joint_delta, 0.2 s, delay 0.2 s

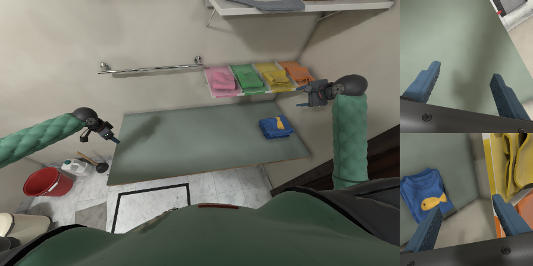R joints -5 38 32 128 48 -90 93, 594 -598 1152, 67 0 -74, 74 0 67, 70. L joints 44 72 -65 117 66 -72 -6, 628 421 951, 12 -5 -99, 77 64 6, 70. Torso joints 853. Base. Head -9 54. Camera 131 -11 1602, 57 -9 -82, -15 -99 0

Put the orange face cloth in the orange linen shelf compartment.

R489488478528484489520500 L494519503530488507520500 B500500500 E500499
